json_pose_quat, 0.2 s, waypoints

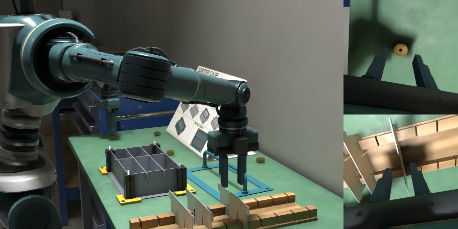R 375 -429 111, 0 0 -100, 99 -16 0, 32. L 408 430 49, 0 0 -100, -7 -100 0, 46. Base. Camera -262 -1315 529, 46 86 -23, 88 -48 -3
{"right": {"position": [0.375, -0.429, 0.111], "rotation": [0.000, 0.762, 0.647, -0.001], "gripper": 0.032}, "left": {"position": [0.408, 0.430, 0.049], "rotation": [0.001, -0.999, 0.037, -0.001], "gripper": 0.046}, "base": [0.000, 0.000, 0.000]}

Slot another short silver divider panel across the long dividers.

{"right": {"position": [0.375, -0.430, 0.112], "rotation": [0.000, 0.763, 0.646, -0.001]}}
